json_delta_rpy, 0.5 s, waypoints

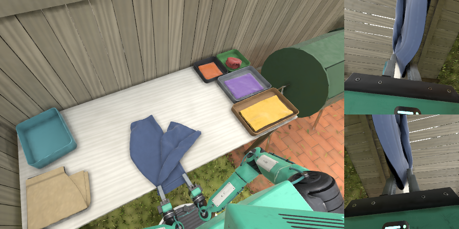R 365 -80 6, 99 7 -9, 9 0 100, 24. L 367 69 6, 99 -7 -8, -8 0 -100, 25. Base. Camera 180 113 1067, 47 -25 -85, -44 -90 2

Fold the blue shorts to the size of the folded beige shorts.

{"right": {"position": {"x": -0.9, "y": -1.4, "z": -2.3}, "rotation": {"roll": 0.1, "pitch": 0.0, "yaw": 0.0}, "grip": 0.10}, "left": {"position": {"x": -1.2, "y": 0.2, "z": -2.9}, "rotation": {"roll": 0.1, "pitch": 0.0, "yaw": 0.0}, "grip": 0.09}, "base": {"forward": -0.2, "left": 0.2, "turn_left": 0.0}}
